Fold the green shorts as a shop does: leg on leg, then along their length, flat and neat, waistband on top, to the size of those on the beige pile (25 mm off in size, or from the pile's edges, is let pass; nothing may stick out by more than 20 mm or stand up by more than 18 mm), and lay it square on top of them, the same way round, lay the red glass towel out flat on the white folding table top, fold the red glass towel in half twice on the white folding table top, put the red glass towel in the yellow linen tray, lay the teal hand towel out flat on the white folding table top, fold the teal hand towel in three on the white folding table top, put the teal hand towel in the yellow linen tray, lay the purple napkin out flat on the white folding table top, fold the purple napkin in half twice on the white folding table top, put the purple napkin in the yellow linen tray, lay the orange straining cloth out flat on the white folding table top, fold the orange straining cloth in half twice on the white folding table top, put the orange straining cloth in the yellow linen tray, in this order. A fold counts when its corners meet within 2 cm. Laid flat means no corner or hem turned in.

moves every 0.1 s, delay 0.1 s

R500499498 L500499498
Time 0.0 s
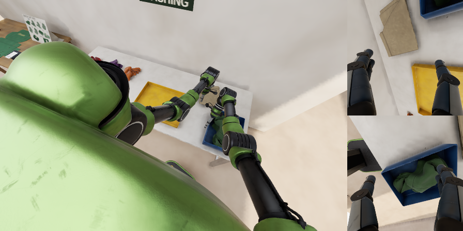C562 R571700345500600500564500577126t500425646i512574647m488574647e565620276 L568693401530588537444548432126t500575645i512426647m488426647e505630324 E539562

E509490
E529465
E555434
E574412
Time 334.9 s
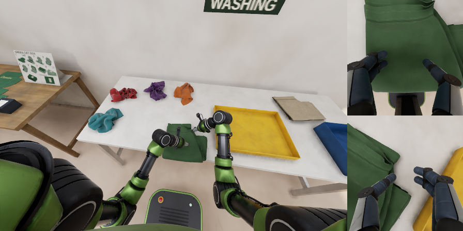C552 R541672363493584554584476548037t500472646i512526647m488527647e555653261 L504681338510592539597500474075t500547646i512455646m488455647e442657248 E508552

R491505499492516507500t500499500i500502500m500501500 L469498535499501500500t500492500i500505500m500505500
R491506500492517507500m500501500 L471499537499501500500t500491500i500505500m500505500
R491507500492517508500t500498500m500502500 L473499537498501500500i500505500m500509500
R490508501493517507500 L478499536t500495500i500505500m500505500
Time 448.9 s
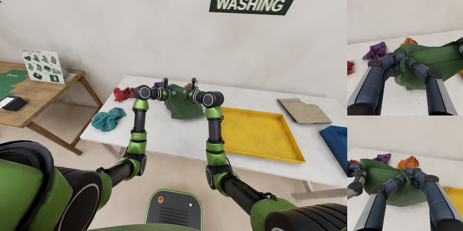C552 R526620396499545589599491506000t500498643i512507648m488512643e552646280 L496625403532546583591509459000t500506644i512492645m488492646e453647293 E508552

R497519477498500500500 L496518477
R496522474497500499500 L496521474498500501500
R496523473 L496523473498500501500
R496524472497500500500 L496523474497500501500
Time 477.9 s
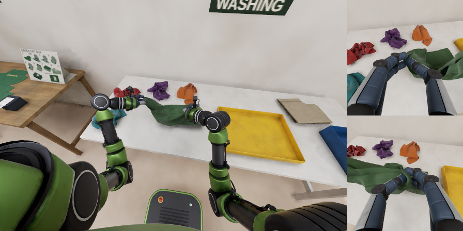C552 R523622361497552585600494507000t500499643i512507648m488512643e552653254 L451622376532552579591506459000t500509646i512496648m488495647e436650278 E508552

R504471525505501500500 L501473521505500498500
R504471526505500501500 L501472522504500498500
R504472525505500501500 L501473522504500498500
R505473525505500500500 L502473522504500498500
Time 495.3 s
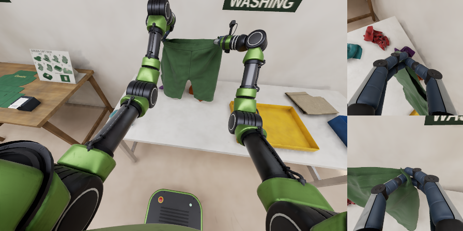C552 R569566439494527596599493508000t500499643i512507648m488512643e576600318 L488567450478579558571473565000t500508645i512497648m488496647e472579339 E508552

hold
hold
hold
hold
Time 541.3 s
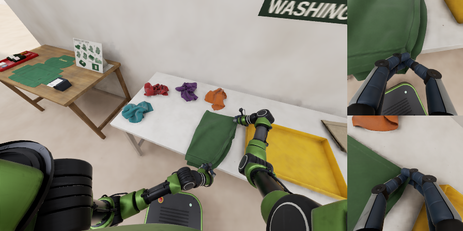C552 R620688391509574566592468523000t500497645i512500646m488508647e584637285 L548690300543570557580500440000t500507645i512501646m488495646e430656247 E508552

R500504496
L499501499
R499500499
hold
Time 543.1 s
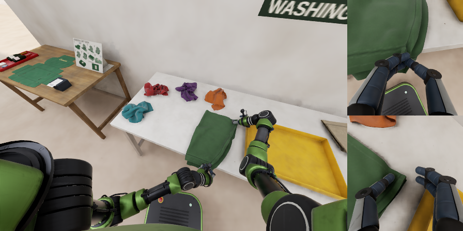C552 R622688389509574567592468523045t500468646i512530646m488530646e585637284 L548691300543570557580500440000t500507645i512501646m488495646e430656247 E508552

R499498499
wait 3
R500492498
R501484497
R500475494500503502500
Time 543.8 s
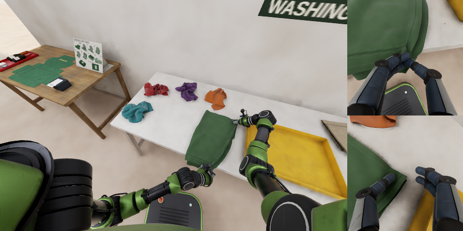C552 R622687389509574566592468523044t500469646i512530646m488530646e585637284 L548691300543570557580500440000t500507645i512501646m488495646e430656247 E508552

R497469491499506504500t500501500
R491468486498510506500i500499500m500499500
R485470481497514507500i500500501m500499500
R478476477497515508500i500499500
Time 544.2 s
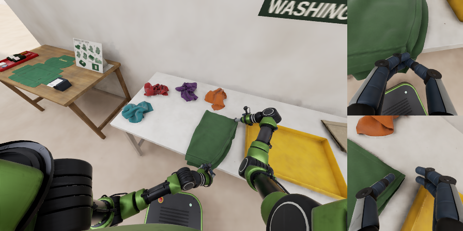C552 R622677386510575565594472518043t500470646i512530646m488530646e584639282 L548691300543570557580500440000t500507645i512501646m488495646e429656247 E508552

R474480474497515508500
R471485473497513508500
R470489473498512507500t500501500
R469492473498511506500i500499500m500499500
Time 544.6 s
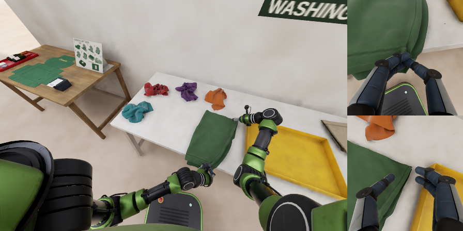C552 R614670378514579560598482501042t500470646i512529646m488529646e577645275 L548691300543570557580500440000t500507645i512501646m488495646e430656247 E508552

R469494473498510506500
R473496477498508505500
R479497482499506504500
R487498489
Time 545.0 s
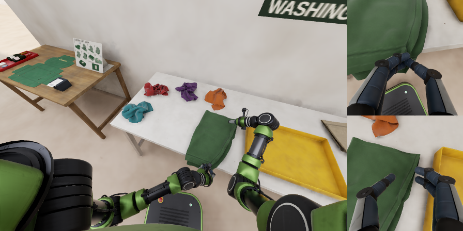C552 R604668369516581556599488489041t500471646i512528646m488529646e570651266 L548691300543570557580500440000t500507645i512501646m488495646e430656247 E508552

R494499495
hold
hold
hold
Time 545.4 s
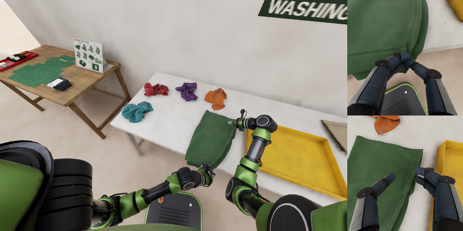C552 R601668366516582555599490486041t500471646i512528646m488528646e568652264 L548691301543570557580500440000t500507645i512501646m488495646e430656248 E508552

hold
L500499499t500490495i500506496m500508496
L501499498t500504499i500490500m500494499
L502499498t500520501i500473501m500478501
L502499498t500524502i500468501m500475501
L502499499t500524501i500475501m500476501
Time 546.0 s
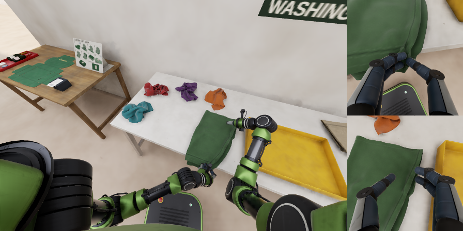C552 R601668366516582555599490486041t500471646i512528646m488528646e568652264 L549691300543570557580500440012t500516645i512488646m488485646e430656248 E508552

L502499498t500513500i500485500m500487500
L502499498
Lt500501500
L501498499
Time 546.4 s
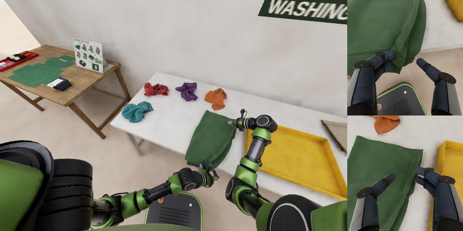C552 R601668366516582555599490486041t500471646i512528646m488528646e568652264 L550691300543570557580500440048t500533645i512469647m488468647e431656248 E508552

hold
hold
hold
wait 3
L499493498
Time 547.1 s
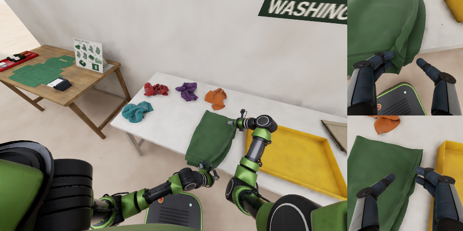C552 R601668366516582555599490486041t500471646i512528646m488528646e568652264 L550691300543570557580500440048t500533646i512468647m488467647e431656248 E508552

L498485497
L498475497
L497469499t500503500i500497500m500497500
L496467505497497502500
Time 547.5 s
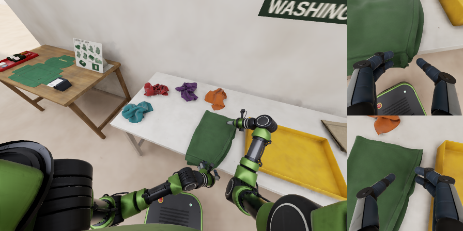C552 R601668366516582555599490486041t500471646i512528646m488528646e568652264 L550685299543570557580500439048t500533646i512468647m488467647e431656248 E508552

L492469512493494504500t500504500i500496500m500497500
L488475521491493505500t500504500i500496500m500497500
L485481526491493505500t500504500i500496500m500496500
L483487530493494505500
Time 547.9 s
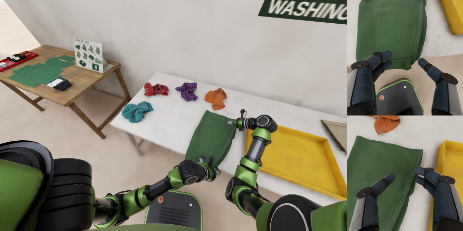C552 R601668366516582555599490486041t500471646i512528646m488528646e568652264 L547675304537576554583499444056t500537645i512464647m488464647e435657249 E508552

L483490531494495504500t500503500i500496500m500496500
L483493532495496504500
L483494532495496503500t500503500i500497500m500497500
L483495532496496503500
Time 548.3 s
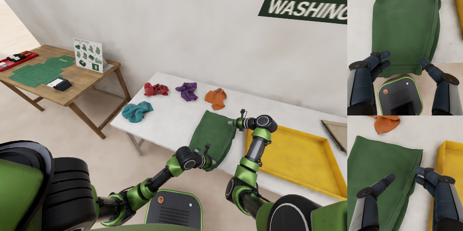C552 R601668366516582555599490486041t500471646i512528646m488528646e568652264 L541672315530581550586499449063t500540645i512460647m488460647e441657251 E508552

L483496532496496503500t500503500i500498500m500497500
L483497533496496503500i500498500m500498500
L483498532497497503500i500498500
L485498528497497502500
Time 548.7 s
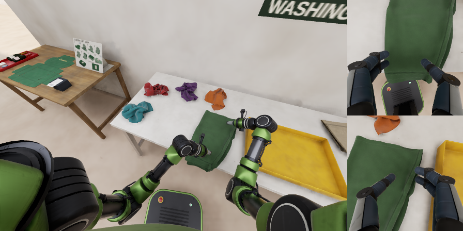C552 R601668366516582555599490486041t500471646i512528646m488528646e568652263 L535671327525585546588499453068t500543645i512458647m488458647e446657255 E508552

L488498521
L493499512
L496499505
hold
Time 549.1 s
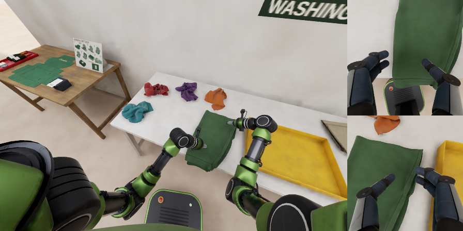C552 R601668366516582555599490486041t500471646i512528646m488528646e568652263 L531671333523586545589499455069t500543645i512458647m488458647e448657258 E508552

hold
hold
R498499498500497500500i500501500 L500499500500502501500
R497499497500493500500t500498500i500502500m500502500 L501500500501505501500
R496500496500487500500 L502500503502509501500
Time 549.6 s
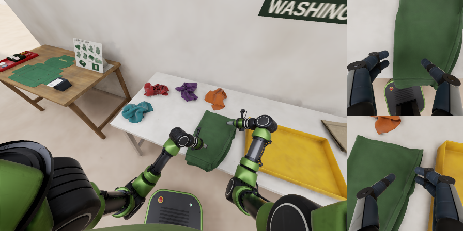C552 R600668366515582556599490488041t500471646i512528646m488528646e568652263 L531671334523586545589500454069t500543645i512458647m488458647e449657259 E508552

R495501496500483499500t500496500i500504500m500504500 L503501505502511500500
R493502495500481499500 L505501508502513500500
R492502495499480500500t500496500i500504500m500504500 L506502510502513501500
R492503495499480500500 L508502513502514501500
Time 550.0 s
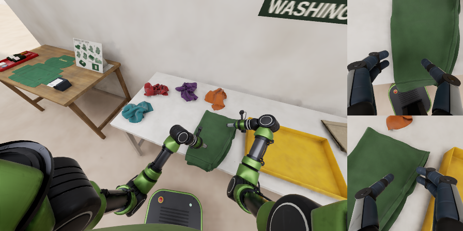C552 R598669365504582557599490508047t500467646i512532646m488532646e570651265 L533671336529585543582502442069t500543645i512458647m488458647e450656261 E508552

R492504497500481500500t500496500i500504500m500504500 L509503514502514501500
R494504498500487500500 L511503516502514500500
R496502499 L510503517502513500500
L507502512502509500500
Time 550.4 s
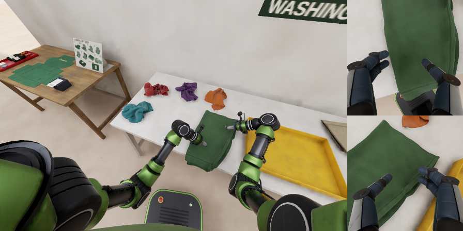C552 R596670364492582557596490527055t500463646i512535646m488535646e572650268 L537673341535585540571504430069t500543645i512458647m488458647e454655267 E508552

hold
L500500501
hold
hold
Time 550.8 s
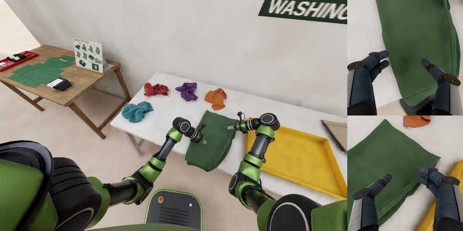C552 R596671364492582557595490528056t500463646i512536646m488536646e572649268 L538673344537584539567505426069t500543645i512458647m488458647e456654270 E508552

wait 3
L499501499
L499502499
L499504499
L499505500
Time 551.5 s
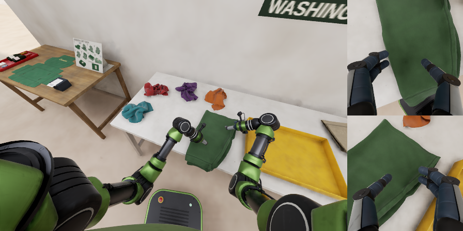C552 R596671364492582557595490528056t500463646i512536646m488536646e572649268 L538674344537584539567505426069t500543645i512458647m488458647e456654270 E508552

L499505500
L499505499
L499505499
L499505499
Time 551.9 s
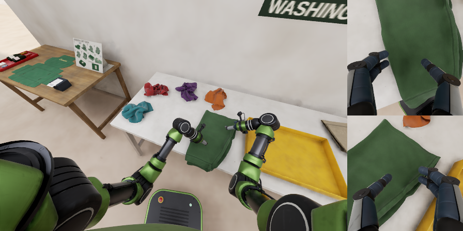C552 R596671364492582557595490528056t500463646i512536646m488536646e572649268 L539675344537584539567505426069t500543645i512458647m488458647e456654270 E508552

L499505499
L499505499
L499504499
hold
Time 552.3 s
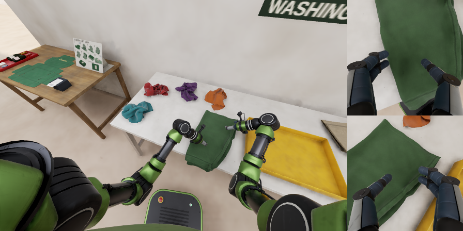C552 R596671364492582557595490528056t500463646i512536646m488536646e572649268 L538677344537584539567505426069t500543645i512458647m488458647e456655269 E508552

hold
hold
Rt500496500i500504500m500504500
R499500499t500493500i500507500m500507500
R499501499
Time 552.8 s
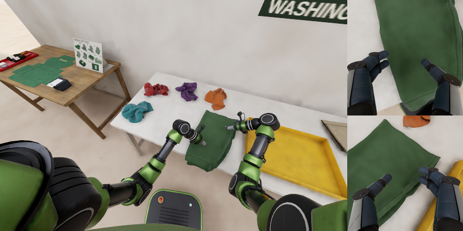C552 R596671364492582557595490528059t500461646i512537646m488537646e572649268 L538678344537584539567505426069t500543645i512458647m488458647e456655269 E508552

R499503499
R499504499
R499504499
R499505499
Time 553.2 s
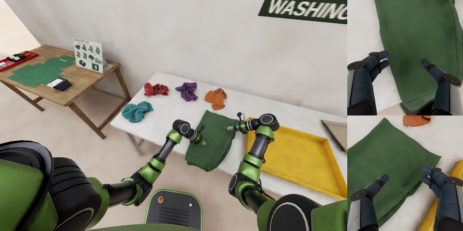C552 R596672364492582557595490528069t500456646i512542646m488542646e572650267 L538678344537584539567505426069t500543645i512458647m488458647e456655269 E508552

R499505499
R499505499
R499504500
R499504500
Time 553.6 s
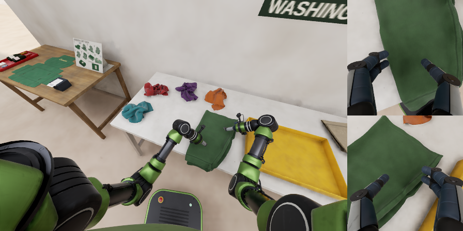C552 R596674364492582557595490528069t500456646i512542646m488542646e572650267 L538678344537584539567505426069t500543645i512458647m488458647e456655269 E508552

R499503500
R499503499
hold
hold
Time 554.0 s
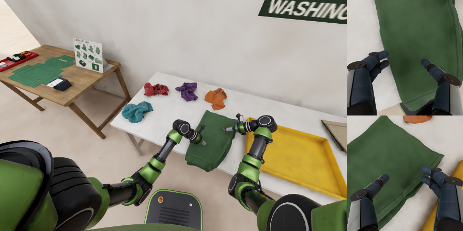C552 R596675364492582557595490528069t500456646i512542646m488542646e572650267 L538678344537584539567505426069t500543645i512458647m488458647e456655269 E508552

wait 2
R497499501 L497500501 B499500498
R494499504500499500500 L495500503500499500500 B499499496
R490499508 L491499504500498500500 B498499493
R487499511501497500500 L488499506500497500500 B497499490
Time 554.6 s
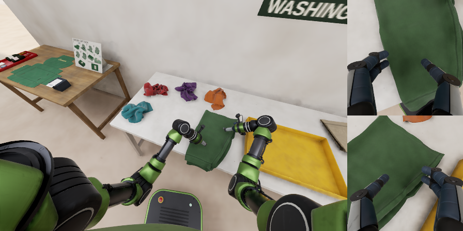C552 R595676364492582557595490528069t500456646i512542646m488542646e572650267 L538678344537584539567505426069t500543645i512458647m488458647e456655269 E508552

R483499515501497499500 L485499508500497500500 B495498487
R479498517501496499500 L482499510500496500500 B495497485
R476498519500496500500 L480499512500496500500 B494497483
R474499522500495500500 L478499513500495500500 B494498480
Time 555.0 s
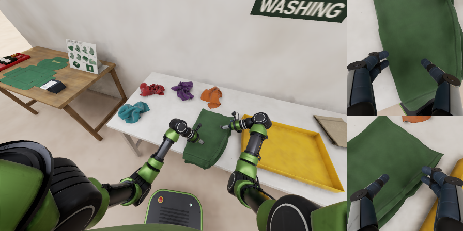C552 R598676365491582557594489531069t500456646i512542646m488542646e579650265 L542679343535584540570505428069t500543645i512458647m488458647e463656264 E508552

R471499524500495500500 L475499514500495500500 B493498479
R469499524500495500500 L473499514500495500500 B493497478
R467499524500495500500 L472500514500494500500 B493497478
R466498524500494500500 L472500513501494500500 B493497477
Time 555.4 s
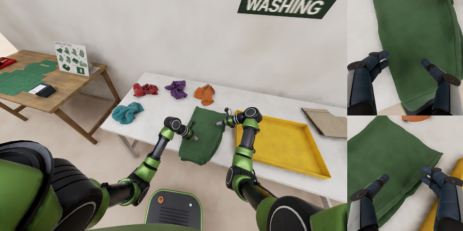C552 R586677376488582556593489536069t500456646i512542646m488542646e575648274 L531680351533584542573505432069t500543645i512458647m488458647e457657267 E508552

R465499524500494500500 L471500513501494500500 B492497477
R466498523501494500500 L471499512500495500500 B492497478
R467499521501495500500 L472499511500495501500 B493497479
R469499520500495500500 L474499511500495501500 B494497480
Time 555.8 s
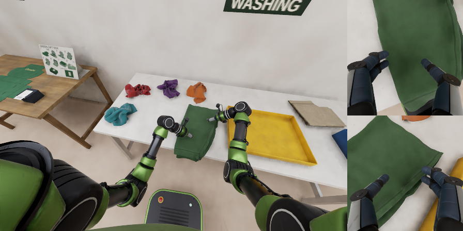C552 R573677385484582555590489543069t500456646i512542646m488542646e571645281 L520680356531584544578505437069t500543645i512458647m488458647e454657267 E508552

R471499518500495500500 L476500510500495500500 B494497481
R474499515500496500500 L479500508500495500500 B495498484
R477499512501496500500 L481499506500496500500 B496498486
R480499510 L484499505 B496498489
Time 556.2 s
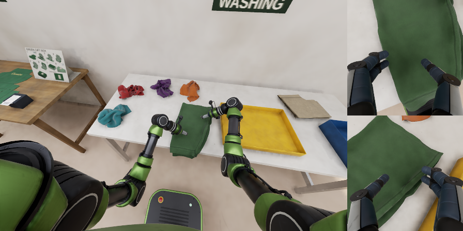C551 R560676394480582553586489549069t500456646i512542646m488542646e568641289 L509679361527584546582505443069t500543645i512458647m488458647e452656267 E508552

R485499508500498500500 L487499504500498500500 B497499491
R490498505 L492499502 B498500494
R494499503500499500500 L495499501
hold
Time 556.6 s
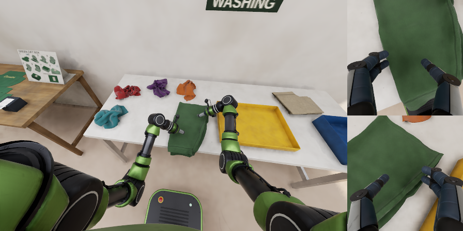C552 R560674391479582553586489550069t500456646i512542646m488542646e569637286 L509676358527584546583505444069t500543645i512458647m488458647e454654263 E508552

R499499499
hold
hold
hold
